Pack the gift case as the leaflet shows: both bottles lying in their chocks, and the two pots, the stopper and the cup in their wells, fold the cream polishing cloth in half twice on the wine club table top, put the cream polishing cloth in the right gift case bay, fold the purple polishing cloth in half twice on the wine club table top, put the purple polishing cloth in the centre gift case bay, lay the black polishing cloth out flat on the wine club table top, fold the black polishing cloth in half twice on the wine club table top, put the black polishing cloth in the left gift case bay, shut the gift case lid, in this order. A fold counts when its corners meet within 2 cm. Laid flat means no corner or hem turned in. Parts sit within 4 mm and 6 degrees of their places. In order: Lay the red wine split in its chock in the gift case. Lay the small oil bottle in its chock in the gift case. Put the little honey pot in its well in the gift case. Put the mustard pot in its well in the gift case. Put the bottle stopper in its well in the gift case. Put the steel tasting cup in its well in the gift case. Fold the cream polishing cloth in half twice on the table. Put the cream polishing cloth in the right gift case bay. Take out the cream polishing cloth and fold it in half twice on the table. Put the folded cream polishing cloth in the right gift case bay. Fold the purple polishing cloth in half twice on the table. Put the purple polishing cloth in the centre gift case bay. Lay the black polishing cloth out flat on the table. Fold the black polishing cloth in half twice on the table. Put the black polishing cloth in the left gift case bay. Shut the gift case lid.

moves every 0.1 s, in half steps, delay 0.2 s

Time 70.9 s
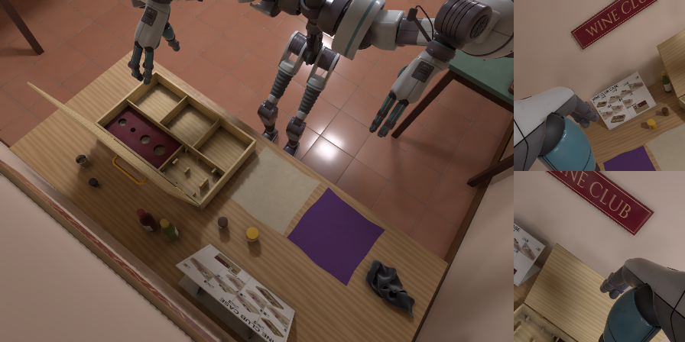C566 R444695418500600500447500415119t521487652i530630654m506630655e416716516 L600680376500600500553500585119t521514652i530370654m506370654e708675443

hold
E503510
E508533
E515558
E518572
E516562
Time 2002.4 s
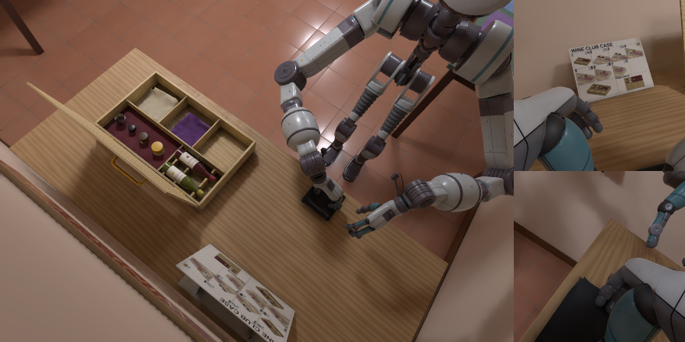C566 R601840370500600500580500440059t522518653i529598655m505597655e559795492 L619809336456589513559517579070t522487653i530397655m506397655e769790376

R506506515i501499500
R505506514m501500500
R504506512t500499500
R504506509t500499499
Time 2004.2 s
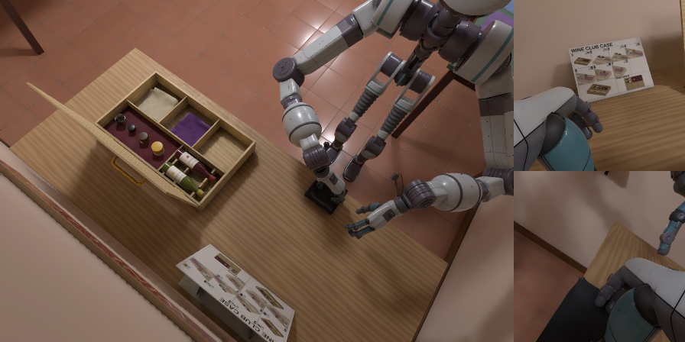C566 R605840377500600499580499440058t521518654i530597655m505597654e557797498 L619809336456589513559517579070t522487653i530397655m506397655e769790376

R511506519
R511506519t502500500i500500501
R511506519502498499500m501501501
R513506518
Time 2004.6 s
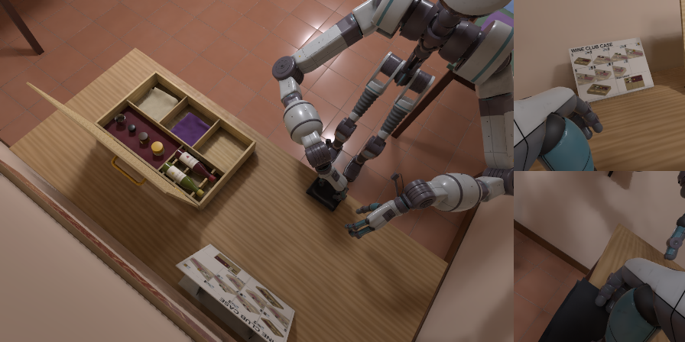C566 R607840380500600499581500441058t520519654i530597654m505597654e557797501 L619809336456589513559517579070t522487653i530397655m506397655e769790376

R513506518
R510506517t502500500
R509506516
R506506513500498500500
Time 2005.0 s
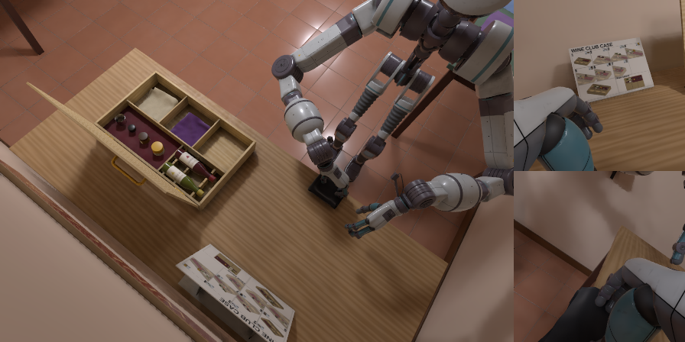C566 R609840384500600500581500441058t521519654i530597655m506597655e556798503 L619809336456589513559517579070t522487653i530397655m506397655e769790376

R506506508m500501500
Ri500501500
Rt501499499m500500499
hold
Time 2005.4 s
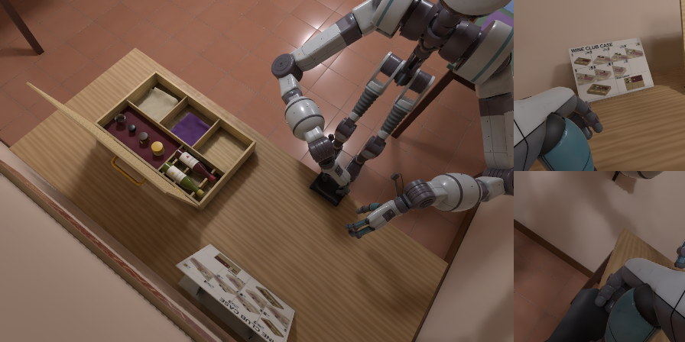C566 R611840386500600499581499442058t522519653i530597655m506597655e556798505 L619809336456589513559517579070t522487653i530397655m506397655e769790376

hold
hold
hold
Rt500500501m500501501
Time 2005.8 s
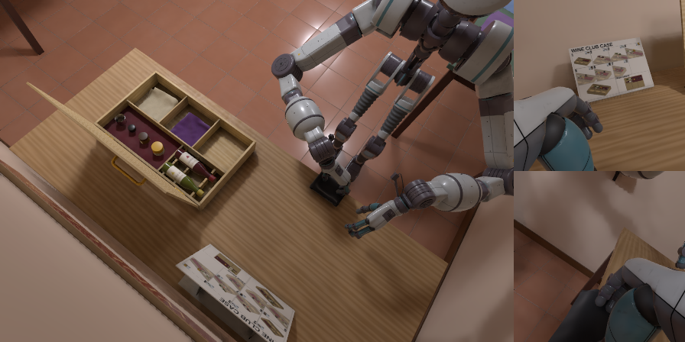C566 R611840386500600499581499442059t522518653i530597655m506597654e556799505 L619809336456589513559517579070t522487653i530397655m506397655e769790376

hold
Rt500501501
hold
hold
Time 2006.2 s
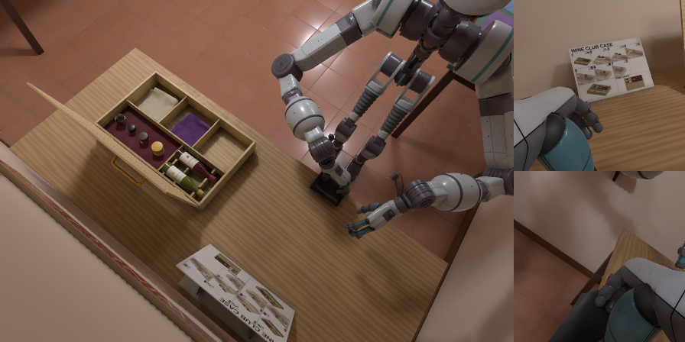C566 R611840386500600499581499442059t522518653i530597655m506598654e556799505 L619809336456589513559517579070t522487653i530397655m506397655e769790376

hold
hold
Rt499500500
hold
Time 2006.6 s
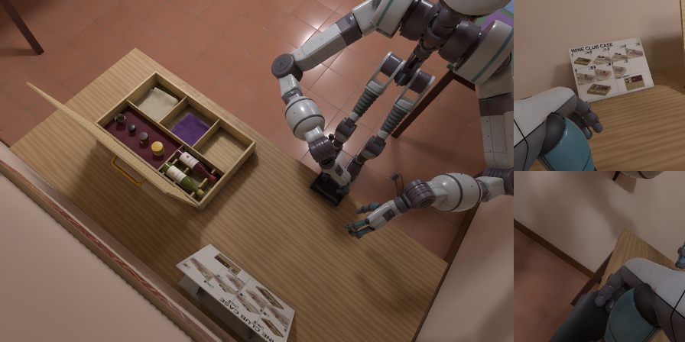C566 R611840386500600499581500442058t522519653i530597655m506598655e556798505 L619809336456589513559517579070t522487653i530397655m506397655e769790376

R498500501 L500502500498500501500
R497492502t500499500 L500504503
R497482502t500499500 L499504506498500501500
R497474502 L500502507497500502500
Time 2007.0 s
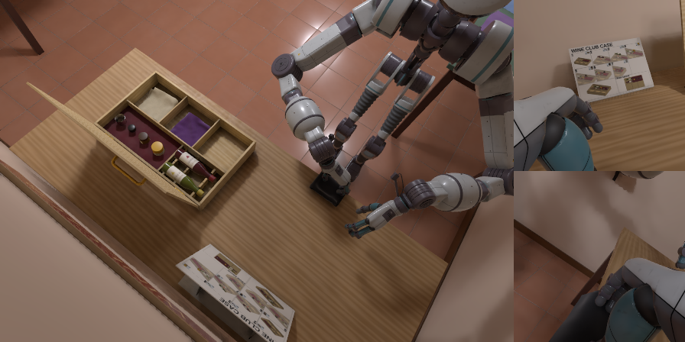C566 R611839386500600499581500442058t521519653i530597655m506598655e556798505 L619809336456589513558518579070t522487653i530397655m506397655e769790376

R497472502 L501502512
R495474503t500499500i500501500 L502502513497500502500
R493476505500506497500 L502502513496500501500
R491480509498510494500m500501500 L502504516494500502500i500499500m500499500
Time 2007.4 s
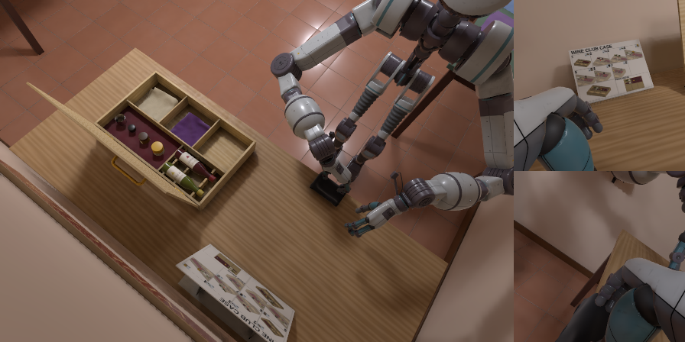C566 R610835386500600499581500442059t521518653i530598655m506598655e555797505 L619810338455589511558520579070t522487653i530397655m506397655e770791377

R489484513496516491500t500499500 L502504520493500505500
R486486515495520489500i500501500 L503504525492500506500e516510513
R484488519493520490500t500499500m500501500 L503506525492500506500e516510513
R486488518493520490500t500499500i500501500 L504508527492500506500t500501500i500499500
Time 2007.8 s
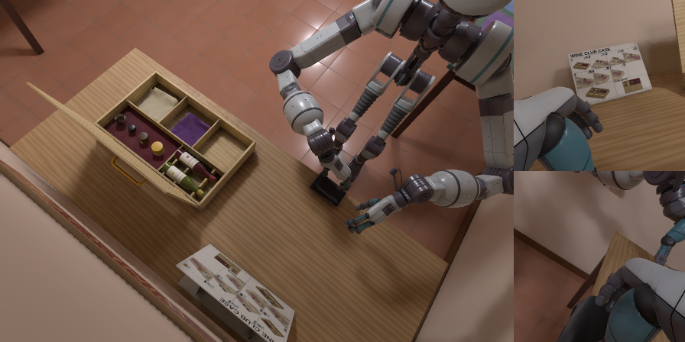C566 R609831388504600498577496437061t521518653i530598655m506599655e553796509 L619810341453588508558524578070t522487653i530397655m506397655e772793379

R486490518495520489500i500501500 L503508525492500506500
R486490518495522489500t500498500i500501500m500501500 L504506527493500507500
R484492519495522489500i500501500 L501508526493500505500
R484490519495520489500i500501500m500501500 L501508526493500505500m500499500
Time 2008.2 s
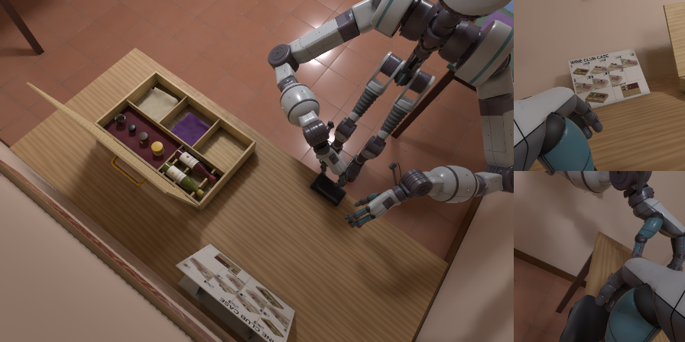C566 R606828391510599493567488426062t521517653i530599655m506599655e552798519 L620811346450586502557531576071t522488653i530396655m506396655e775796382

R486488518495520489500m500501500 L500504524492500506500
R486490518493520490500t500499500i500501500m500501500 L502508528492500506500
R487490516493522490500i500501500 L502506528492500506500
R487490516495522489500t500499500i500501500m500501500 L504508527492500506500t500501500i500499500m500499500
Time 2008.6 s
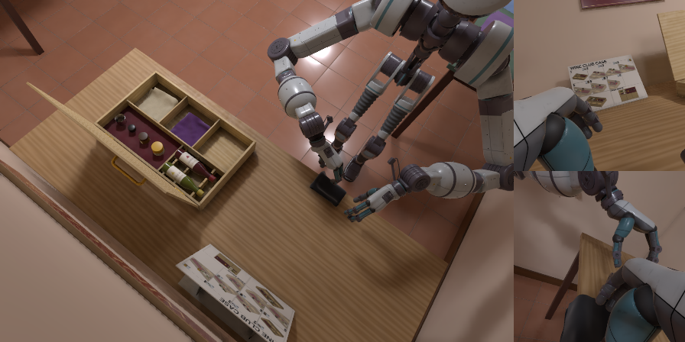C566 R603825395516598487554480418065t521515653i530600655m506600655e552799529 L620812351446584498555537575072t522488653i530396655m506396655e777800386

R487492516495520489500i500501500 L504508527492500506500
R487494516493520490500t500499500i500501500m500502500 L504510527492500506500
R490498517491520491500i500501500 L505510528493500507500
R496502518490518493500t501498500i500501500 L506512530490500507500t500501500i500499500e516522533
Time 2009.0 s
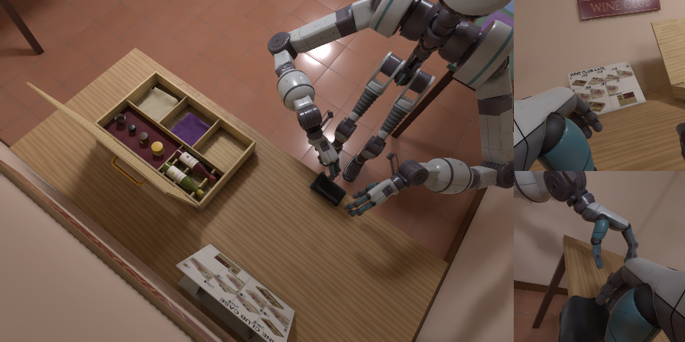C566 R600823398521596480539473412066t521515653i530601655m506601655e552799539 L621813356443582493554544572073t522489653i530395655m505395655e779804391

R503506518487516495500i500501500 L510516532489500508500e519524538
R506508515484516494500i500502500m500501500 L513518532489500508500t500501500m500499500
R509512513484516494500t500499500 L513520532489500508500
R509512513484516494500t500499500m500501500 L513518532489500508500t500501500i500499500
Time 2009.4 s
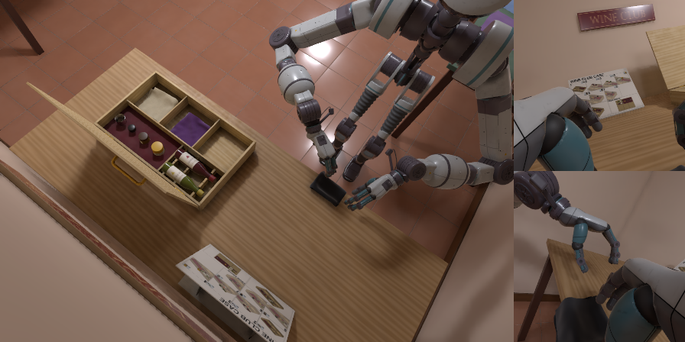C566 R599823401523593470525465410069t521513653i530602655m506603655e555801549 L622815362439578488551551569074t522489653i530395655m505395655e782809398

R509514513484516494500m500501500 L513520532490500510500
R509514513482516496500t500499500i500501500m500501500 L515520531489500508500t500501500m500499500
R509512513482516496500t500499500m500501500 L515520531489500508500
R508514514484516494500t500498500i500501500m500501500 L515520531489500508500t500501500
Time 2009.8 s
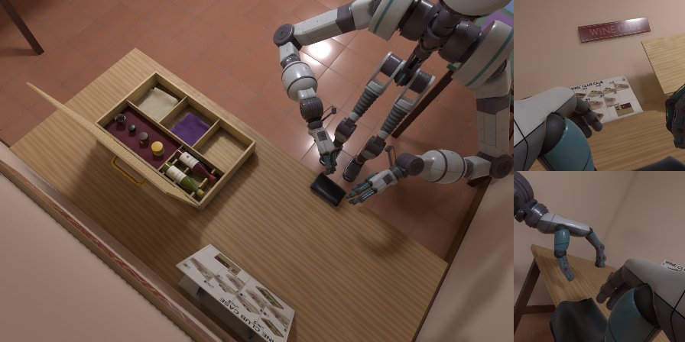C566 R601825403523588457513454412071t522512653i530604655m506604655e561806559 L625819369434573482548559565076t522490653i530394655m505394655e787816409

R506514513484516494500i500501500m500501500 L515522531489500508500
R508514511484516494500i500501500m500502500 L513520532489500508500t500501500i500499500m500499500
R509512513482518496500i500501500 L513520532490498510500e509534582
R509512513482518496500t500499500i500501500 L513520532490498510500t500501500e505534587
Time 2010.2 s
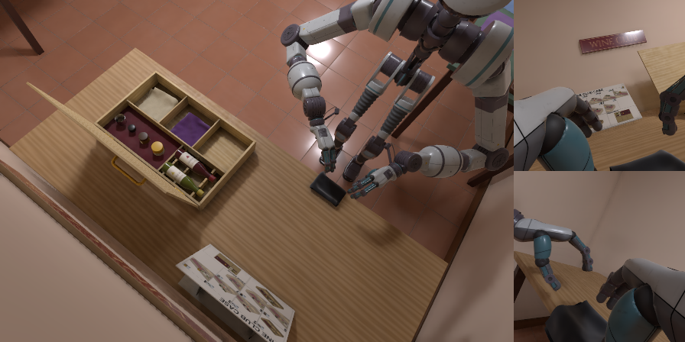C566 R602827405521581445502443418073t521511653i530605655m506605655e573814568 L628822375430567476545567559077t522491653i530394655m505393655e790822422

R511512512485516496500i500501500 L513520532489500508500
R511512512485516496500t500498500i500501500m500501500 L512518534487500509500t500501500i500499500m500499500
R508514511484516494500t500499500i500501500 L510520532487500509500
R508516511484518494500t500498500i500502500m500501500 L509524530489500508500t500501500
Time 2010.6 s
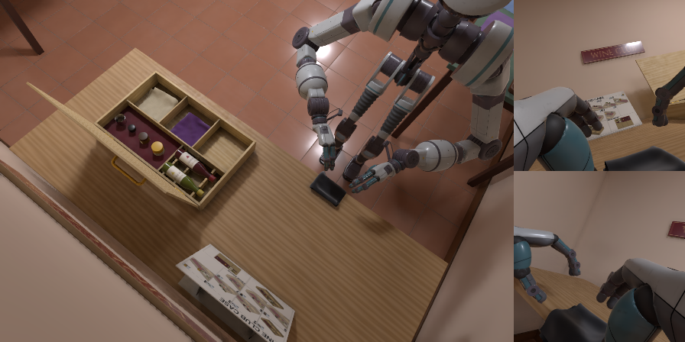C566 R604829408517573434490434425075t521510653i530606655m506606655e590824575 L631826381426561471540574554078t522491653i530393655m505393654e792829439

R507516507483516497500t500499500m500501500 L507524524490500507500
R510522503486514500500t500498500m500501500 L504526517493500507500t500501500i500499500m500499500
R506524498487514502500t500499500m500501500 L500528510495500506500t500501500
R508528494490512503500t500499500i500501500m500502500 L493528507495500503500t500502500i500498500
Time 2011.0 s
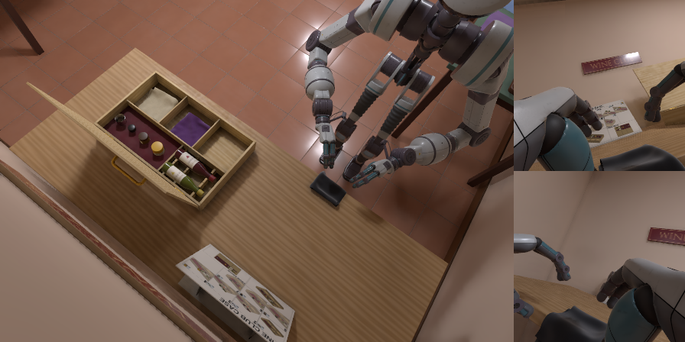C566 R605831409511564424480427435078t521509653i530607655m506607655e609832580 L633830387423554467536580547080t522492653i530392655m505392654e789835460

R509528491490512503500t500499500 L492528503495498503500
R507528493490512503500t500498500i500502500 L491528501495498503500m500499500
R508528494488512504500m500501500 L491530501495500503500
R508526494489512505500m500501500 L491526501493500505500t500501500m500498500
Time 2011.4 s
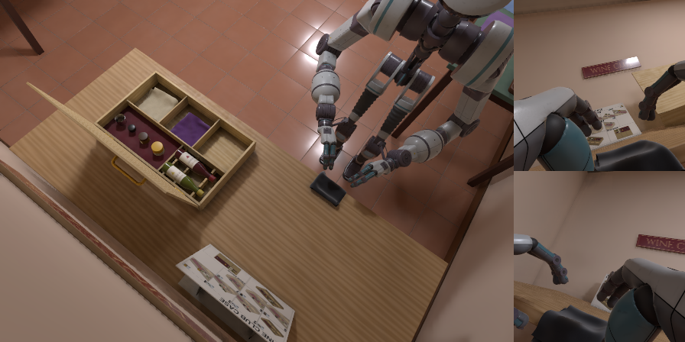C566 R606836408504558418476421443081t521508653i530608655m506609655e624836580 L632835389421550464533583544082t521493653i530391655m505391654e782839475

R507528493490512503500 L492528503495500503500
R506528491490512503500t500499500i500501500m500502500 L492528503496500505500t500501500i499499500
R507528493488510504500m500501500 L494528502495500503500t500501500e448506551
R507528493491510504500t500499500i500501500m500501500 L494530502495500503500
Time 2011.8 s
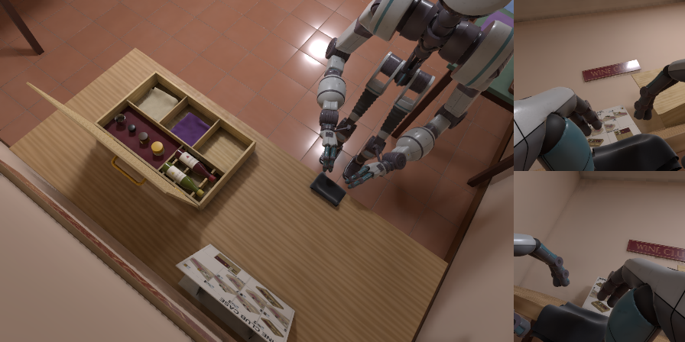C566 R608842407495551414473416452083t521506653i530610655m506610655e636839577 L630841389420546462530586541084t521494653i530390655m505390654e772842488

R505522494492510503500t500499500 L496522501
R505516494494506502500 L497514500498500501500
L499506498
hold
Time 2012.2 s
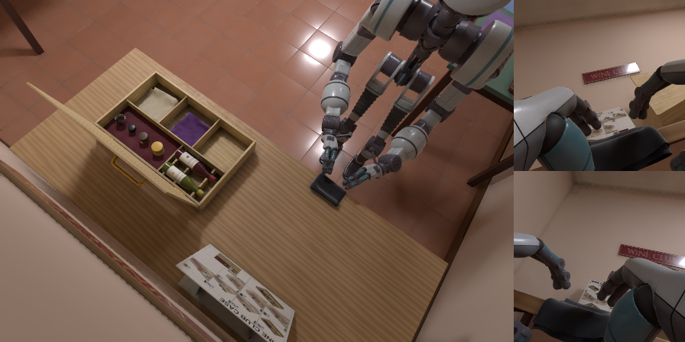C566 R608847405488544411472413460085t521505653i530610655m506611655e646841574 L629846390419543461528588538085t521495653i529390655m505389654e762843497

hold
hold
Rt500498500i500502500m500502500 Lt500502500i500498500m500498500
R499502496 L498500497
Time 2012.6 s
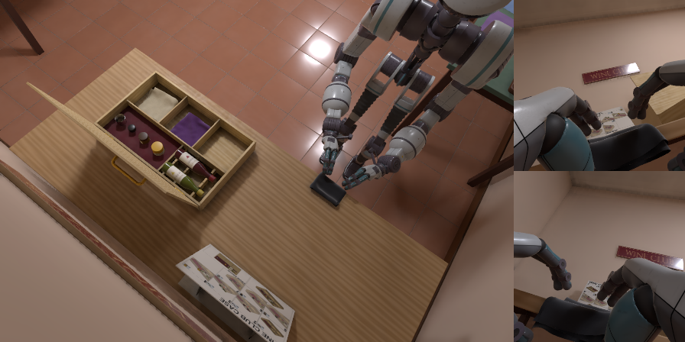C566 R609847405487543411472412462085t521505654i530611655m506611655e647841573 L628847389419543461528588538085t521495653i529390655m505389654e761843497

R494502492 L495500493
R492502489500502500500t500497500i500503500m500503500 L493500490t500503500i500497500m500497500
R493502490 L493502490t500503500
R496502491 L493502490
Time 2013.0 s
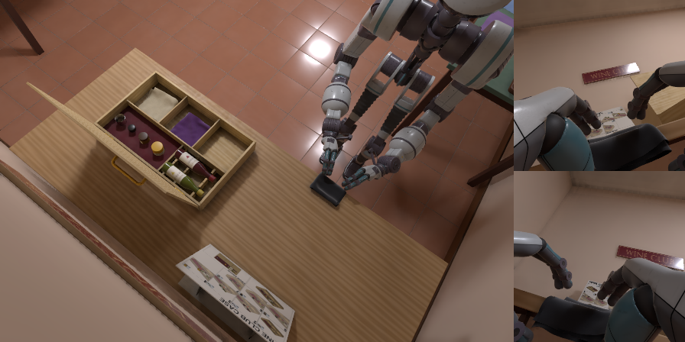C566 R608848404487543411472412462089t521504654i530612655m506613655e646842573 L628847389419543461528588538088t521496653i529388655m505387654e761843497

R496500491t500497500i500503500m500503500 L493502490t500502500i500498500m501498500
R495500489t500497500m500503500 L493502490t500503500i500497500m501497500
R495500489 L493502490
R493500490 L493500490t500501500i500499500m500499500
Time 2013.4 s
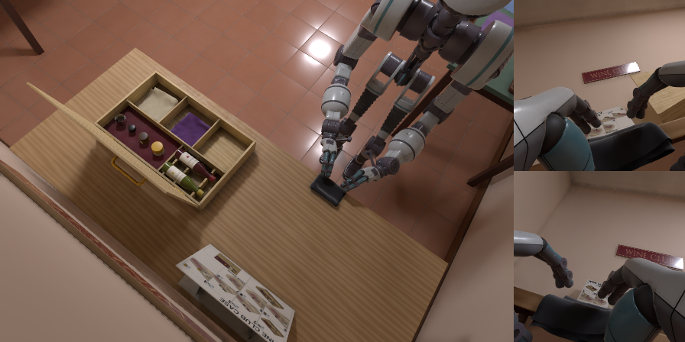C566 R607848402486543411472412462096t521500654i530616655m505616655e646842570 L626847387419543461528588538095t521499653i529385655m506385654e760844494

R493502490t500497500i500503500m500503500 L491500491t500503500i500497500m500497500
R493502490 L493502490
R495500489 L493502490
R495498489t500499500i499502500m500502500 L493502490t500501500i500499500m500498500
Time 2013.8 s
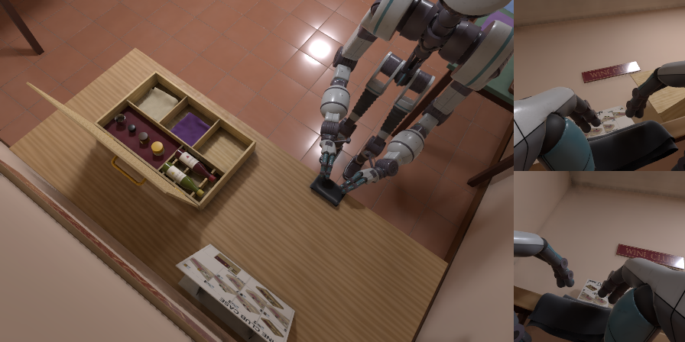C566 R606848399486543411472412462101t521497653i530619655m505619655e645843568 L625848385419543461528588538101t521503653i530381655m506382654e758844492

R495500489t500499500 L493502490t500501500i500499500
R493502490 L493500490t500501500i500499500
R494502492 L493500490
R494502492 L493500490
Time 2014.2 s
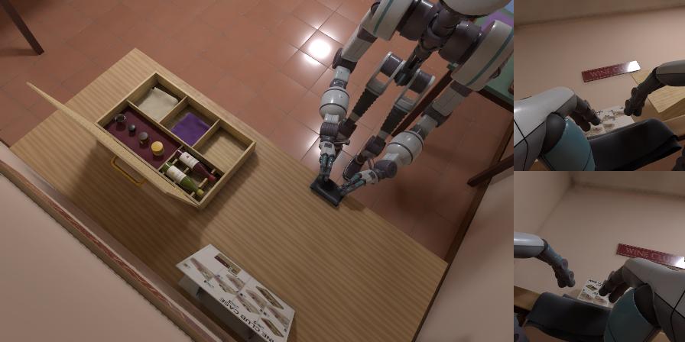C566 R604848397486543411472412462106t521495653i530621655m505621655e644844566 L623848383419543461528588538105t521505653i530379655m506379654e757845490

R493502490 L493500490m500499500
R493502490 L491498491
R493500490 L491500491
R493500490 L493500493
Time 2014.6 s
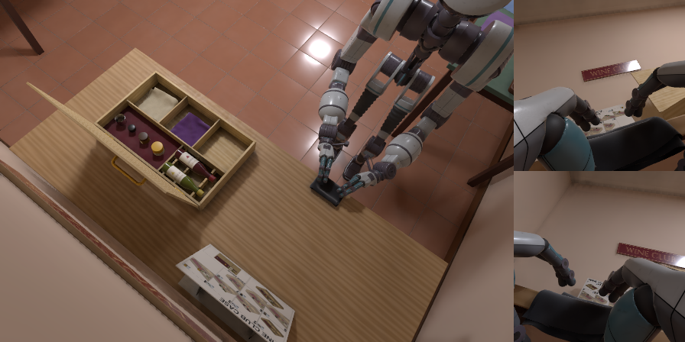C566 R603849395486543411472412462106t521495653i529621655m505621655e643844564 L622848381419543461528588538106t521505653i530379655m506379654e756845488

R491500491 L494500492
R491502491t500499500i500501500m500501500 L494500492t500501500i500499500
R493500490 L493500490
R493500490 L491500491
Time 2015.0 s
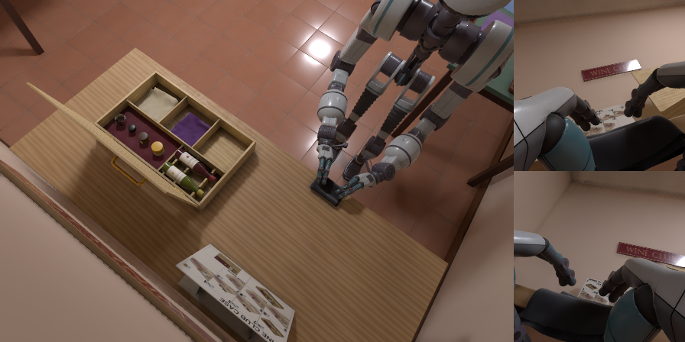C566 R602849393486543411472412462106t521495653i529621655m505621655e642845562 L620848379419543461528588538107t521505653i530379655m506378654e755846486

R493498490 L493498490
R491498491 L493498490
R491498491 L493498490t500499500
R493498490t500505501i500497501m500498500 L494500492t500494501i500504501m500502500
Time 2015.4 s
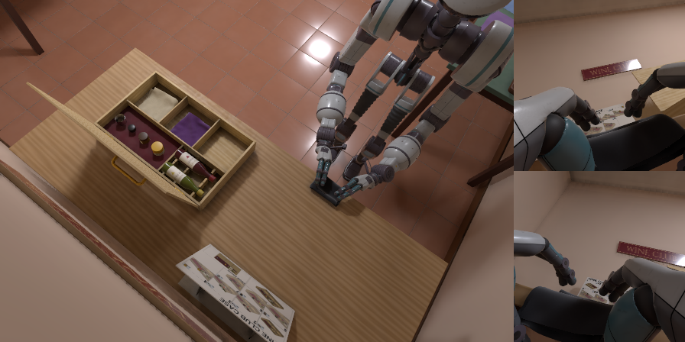C566 R600849391486543411472412462108t521494653i529622655m505622655e640845560 L619848377419543461528588538108t521506653i530378655m506378654e754846483

R494498492t500501500i500499500m500499500 L494498492t500497500i500503500
R495496493t500504500i500496500m500497500 L497496495t500497500i500502500m500501500
R499494498t500506501i500496501 L498494497t500489501i500506501m500504500
R501492502t500499500i500501500m500499500 L501492502t500499500i500500499m500503500
